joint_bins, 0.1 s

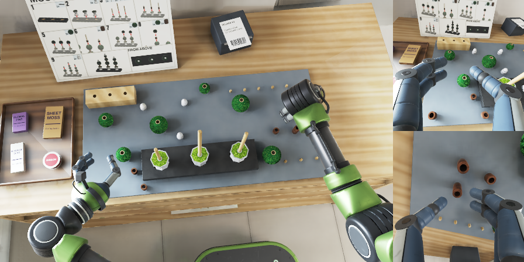R joints -14 17 73 -39 -79 -95, 609 -152 75, 9 5 -99, -43 90 0, 36, tips 0 -27 145, 12 26 147, -12 26 147. L joints 54 -2 96 70 -103 17, 488 430 183, 88 -9 -46, -9 -100 0, 36, tips 0 27 146, 12 -26 147, -12 -26 146. Torso joints 716. Camera 230 193 1082, 33 -3 -94, -11 -99 -1

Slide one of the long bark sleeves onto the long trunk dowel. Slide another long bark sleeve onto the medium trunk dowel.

128 131 123 127 126 128 73 128 128 128 128 128 128 128 128 128 136 129 113 130 133 112 73 128 128 128 128 128 128 128 128 128 128
